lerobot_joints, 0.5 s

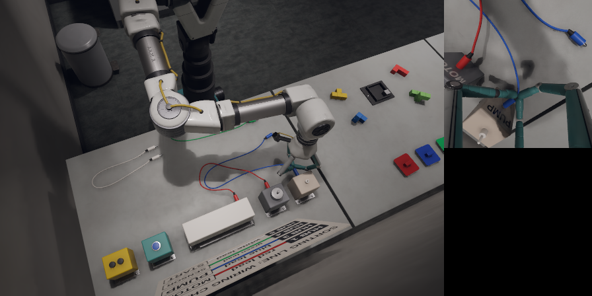R joints 84 13 -86 91 72 -90 -27, 632 66 12, 11 -1 -99, -25 97 -4, 1, tips 0 -8 166, 5 3 166, -3 5 165. Torso joints 279. Base. Camera 815 -343 910, -36 23 -90, 45 89 5
{"j1.pos": 84.2, "j2.pos": 13.0, "j3.pos": -86.4, "j4.pos": 91.1, "j5.pos": 72.3, "j6.pos": -90.3, "j7.pos": -27.2, "grip.pos": 0, "thumb_x.pos": 0.0, "thumb_y.pos": -7.9, "thumb_z.pos": 165.7, "index_x.pos": 5.0, "index_y.pos": 3.4, "index_z.pos": 165.6, "middle_x.pos": -3.3, "middle_y.pos": 5.4, "middle_z.pos": 165.1, "t1.pos": 279.3, "forward.pos": 0.0, "left.pos": 0.0, "turn_left.pos": 0.0}

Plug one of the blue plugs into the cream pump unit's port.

{"j1.pos": 84.7, "j2.pos": 11.9, "j3.pos": -86.6, "j4.pos": 87.8, "j5.pos": 73.0, "j6.pos": -89.8, "j7.pos": -33.1, "grip.pos": 0, "thumb_x.pos": 0.0, "thumb_y.pos": 3.7, "thumb_z.pos": 158.9, "index_x.pos": -6.9, "index_y.pos": -4.6, "index_z.pos": 157.8, "middle_x.pos": 7.2, "middle_y.pos": -3.8, "middle_z.pos": 157.8, "t1.pos": 279.3, "forward.pos": 0.0, "left.pos": 0.2, "turn_left.pos": 0.0}
